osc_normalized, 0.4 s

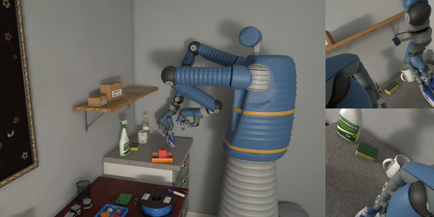R 648 -308 964, -21 0 -98, 98 1 -21, 0, tips 27 67 195, 37 90 199, 7 85 197, -22 85 194. L 473 -77 1102, 37 -19 -91, -91 12 -40, 0, tips 36 -69 129, 32 -76 198, 11 -70 120, -18 -65 107. Camera 128 1709 1637, 26 -94 -21, -96 -27 0

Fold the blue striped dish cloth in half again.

[0.039, 0.013, -0.020, 0.000, 0.000, 0.000, 1.00, 0.000, 0.000, 0.000, 0.000, 0.000, 0.000, 0.000, 0.000, 0.000, 0.000, 0.000, 0.000, 0.000, 0.000, 0.000, 0.000, 0.000, 0.000, 1.00, 0.000, 0.000, 0.000, 0.000, 0.000, 0.000, 0.000, 0.000, 0.000, 0.000, 0.000, 0.000]
